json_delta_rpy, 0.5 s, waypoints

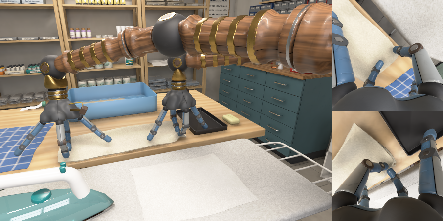R 696 318 26, -4 0 -100, -99 -10 4, 1, tips 0 -11 175, 124 0 174, -1 10 174, -127 0 173. L 689 741 31, -18 0 -98, -98 0 18, 47, tips 0 34 179, 143 0 160, 0 -32 179, -146 0 157. Camera -67 622 424, 89 -29 -35, -32 -95 -2

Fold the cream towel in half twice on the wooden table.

{"right": {"position": {"x": 0.5, "y": -0.3, "z": -0.4}, "grip": 0.00, "thumb": {"thumb_x": 0.0, "thumb_y": 12.2, "thumb_z": -8.4}, "index": {"index_x": 4.4, "index_y": -0.1, "index_z": -2.4}, "middle": {"middle_x": 1.1, "middle_y": -20.1, "middle_z": -14.2}, "ring": {"ring_x": -3.1, "ring_y": 0.0, "ring_z": -1.8}}, "left": {"position": {"x": 4.9, "y": -0.4, "z": -1.2}, "rotation": {"roll": -0.1, "pitch": -2.5, "yaw": -0.1}, "grip": 0.35, "thumb": {"thumb_x": 0.0, "thumb_y": 7.0, "thumb_z": 0.0}, "index": {"index_x": 3.2, "index_y": 0.0, "index_z": -3.4}, "middle": {"middle_x": -0.2, "middle_y": -15.2, "middle_z": 0.8}, "ring": {"ring_x": -0.2, "ring_y": 0.0, "ring_z": -0.3}}}
